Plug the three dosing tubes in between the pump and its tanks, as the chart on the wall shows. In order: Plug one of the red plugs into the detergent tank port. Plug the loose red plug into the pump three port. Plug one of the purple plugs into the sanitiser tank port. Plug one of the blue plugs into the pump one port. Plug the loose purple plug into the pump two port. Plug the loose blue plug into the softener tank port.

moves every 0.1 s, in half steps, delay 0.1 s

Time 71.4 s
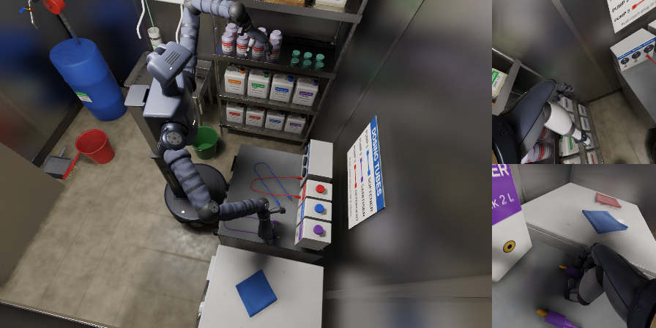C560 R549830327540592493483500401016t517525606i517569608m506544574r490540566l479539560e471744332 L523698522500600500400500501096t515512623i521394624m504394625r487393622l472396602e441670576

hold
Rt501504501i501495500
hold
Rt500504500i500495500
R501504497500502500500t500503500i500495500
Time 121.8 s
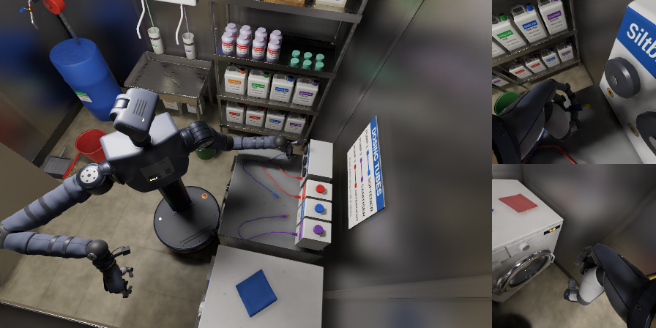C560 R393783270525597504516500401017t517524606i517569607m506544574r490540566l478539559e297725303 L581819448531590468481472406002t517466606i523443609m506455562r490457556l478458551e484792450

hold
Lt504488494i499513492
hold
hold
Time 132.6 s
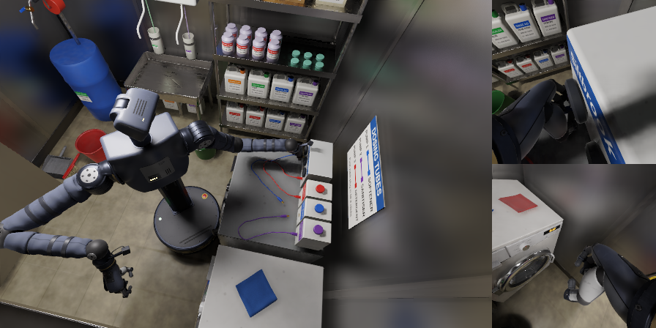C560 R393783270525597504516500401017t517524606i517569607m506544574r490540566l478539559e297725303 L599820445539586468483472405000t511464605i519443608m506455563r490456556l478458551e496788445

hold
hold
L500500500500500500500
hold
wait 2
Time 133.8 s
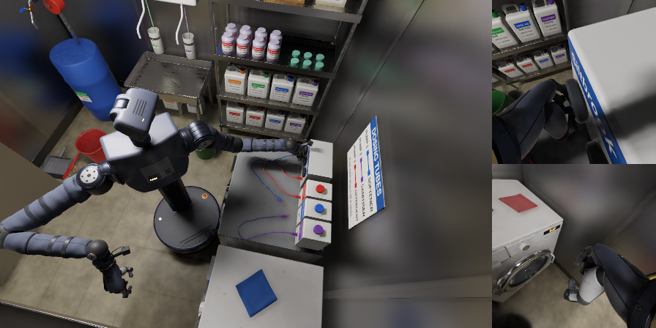C560 R393783270525597504516500401017t517524606i517569607m506544574r490540566l478539559e297725303 L598820445539586468483473405002t511466606i519441609m506455563r490456556l478458551e496788445

Lt502507500i499492499m500501503r500501502l500501501
Lt504511500i498490499m500501507r500503504l501503503
Lt504508501i498493500m500502507r500502507l501502505
Lt504502500m500501507r500501504
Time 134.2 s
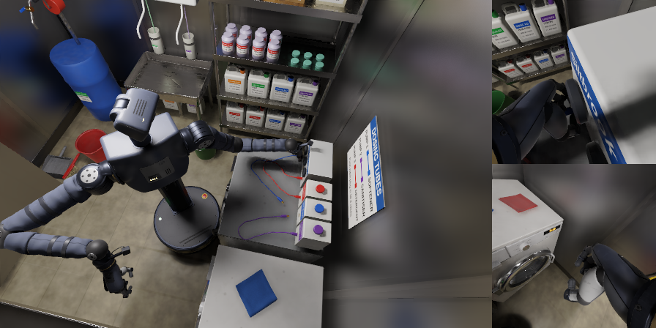C560 R393783270525597504516500401017t517524606i517569607m506544574r490540566l478539559e297725303 L599820445539586468483473405013t513473606i518434607m506456566r490458557l478460552e496788445

Lt502498500m500500505r500500502
L496500500m500499504r500500502l500499503
L490498501t501499500m500499503
L482498501m500499503r500500502
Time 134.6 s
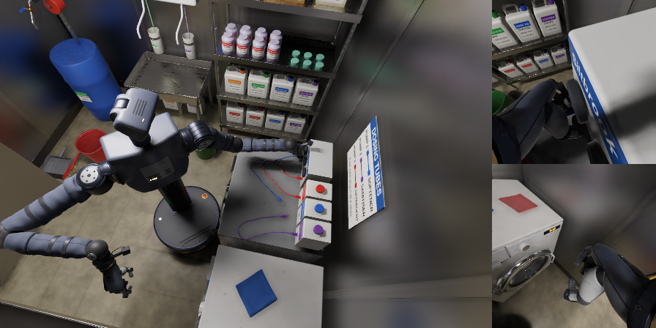C560 R393783270525597504516500401017t517524606i517569607m506544574r490540566l478539559e297725303 L598820445539586468483473405017t516475606i517431608m506457573r490459562l478461556e496788445

L478496501500498498500r500500502l500500501
L478496501m500500501
L482498501m500500499
L490498501r500501501l501500501
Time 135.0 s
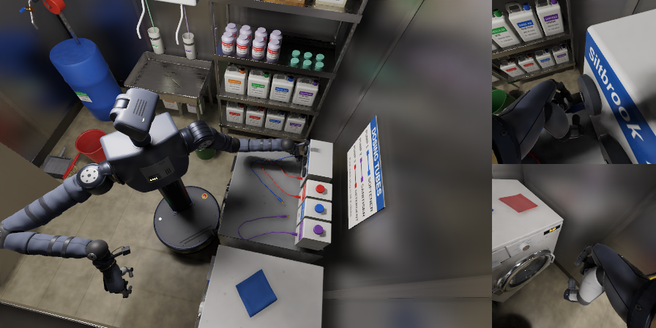C560 R393783270525597504516500401017t517524606i517569607m506544574r490540566l478539559e297725303 L594819446540586468484473405017t517475606i517431608m506456575r490459565l478460558e492790446

hold
Lr500501501l501501501
hold
hold
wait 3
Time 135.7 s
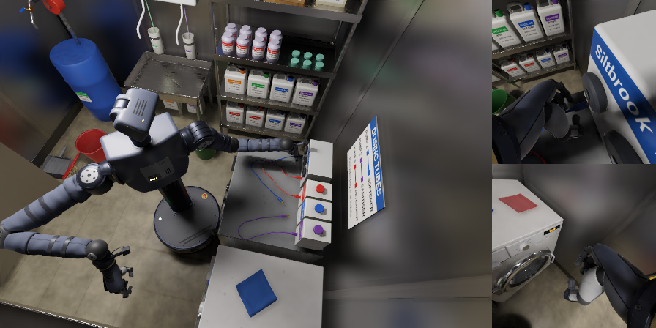C560 R393783270525597504516500401017t517524606i517569607m506544574r490540566l478539559e297725303 L592819446540586468484473405017t517475606i517431608m506456574r490460566l479461560e491791446

hold
Lt500495500i500505500
L500498498
Li500505500
L500500500i501505500
Lt500499500i500505500
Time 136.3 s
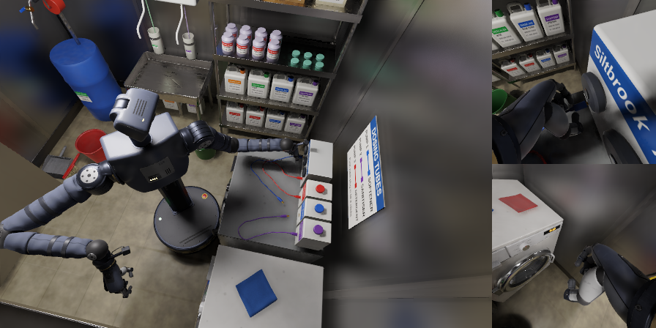C560 R393783270525597504516500401017t517524606i517569607m506544574r490540566l478539559e297725303 L592819445540586468484473405009t517470606i518436608m506456574r490460566l479461560e491791446

Lt501499500i501505500
L500500500t500497500i500505500
Lt500496500i501505500
Lt500496500i500501499
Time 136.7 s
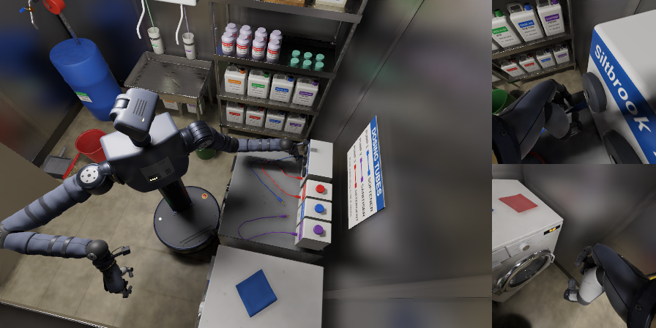C560 R393783270525597504516500401017t517524606i517569607m506544574r490540566l478539559e297725303 L592819446540586468484473405004t518468606i518442608m506456574r490460566l479461560e491791446

Lt500498500i500499499
Lt501492496i502509495m500500499r500500499l500500499
Lt502484490i504518489m500500497r500500497l500500497
Lt503478484i505524483l501500497
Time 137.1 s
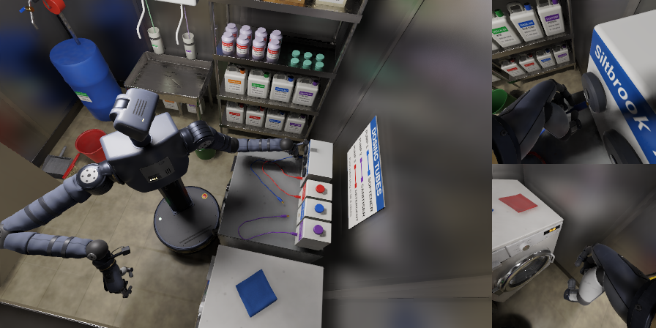C560 R393783270525597504516500401017t517524606i517569607m506544574r490540566l478539559e297725303 L592819446540586468484473405002t518466607i519442608m506456574r490460566l479461559e491791446

Lt503477484m500500497r500500497
Lt503475483m500500497r500500497l501499497
Li505524482m500500497
Lm500500497r500500497
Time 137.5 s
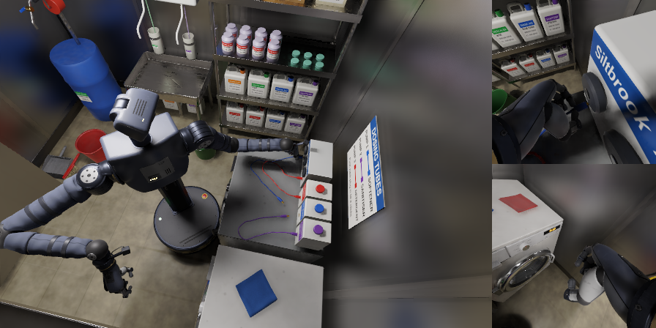C560 R393783270525597504516500401017t517524606i517569607m506544574r490540566l478539559e297725303 L592819446540586468484473405002t517466607i519442609m507456570r490460562l479461555e491791446

Lm500500497r500499497l500500498
hold
L504502498m500500497r500499497l500500498
L508502498
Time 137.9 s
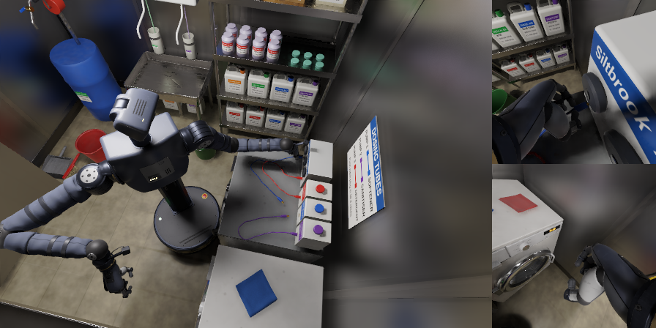C560 R393783270525597504516500401017t517524606i517569607m506544574r490540566l478539559e297725303 L592819446540586468484473405002t517466607i519443609m507456566r490460559l479460553e491791446

L512500497m500500497r500499498l500499499
L518500497500500500500
R502500500 L522500493
L524500493m500499499r499498499l500499499
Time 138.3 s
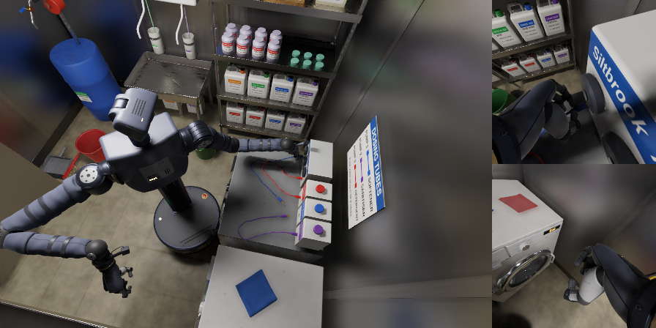C560 R392783270525597504516500401017t517524606i517569607m506544574r490540566l478539559e297725303 L593819446540586469484473405002t515466607i519442609m507456563r490459557l478459552e492790446

L526498491
L528498491
L528500491
L528500491
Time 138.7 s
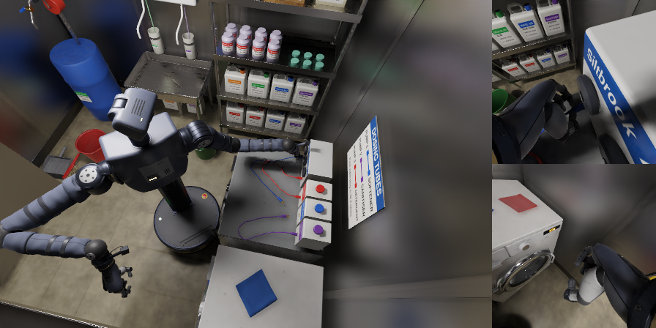C560 R392783270525597504516500401017t517524606i517569607m506544574r490540566l478539559e297725303 L595819445540586469485473405002t512466607i518442610m507455562r490457556l478458551e494790445

hold
hold
hold
hold
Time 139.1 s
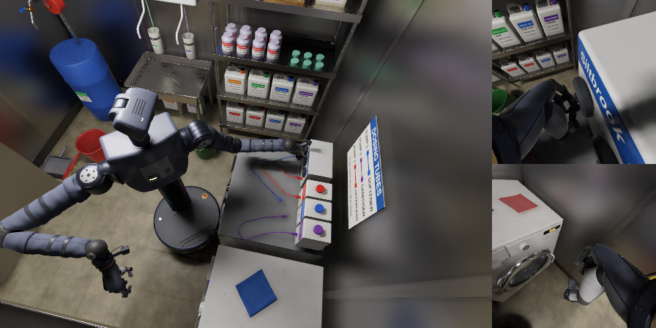C560 R392783270525597504516500401017t517524606i517569607m506544574r490540566l478539559e297725303 L596819445540586469485473405001t513465606i518442609m507455562r490457556l478458551e495789445

hold
L516500491
L518500491t507478485i506525480
L518500493
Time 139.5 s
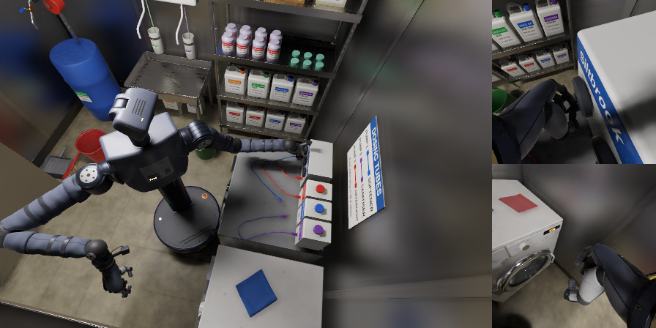C560 R392783270525597504516500401017t517524606i517569607m506544574r490540566l478539559e297725303 L596819445540586469485473405001t513464606i518442609m507455562r490457556l478458551e495789445

L518500493
R506500498
hold
hold
L516498493
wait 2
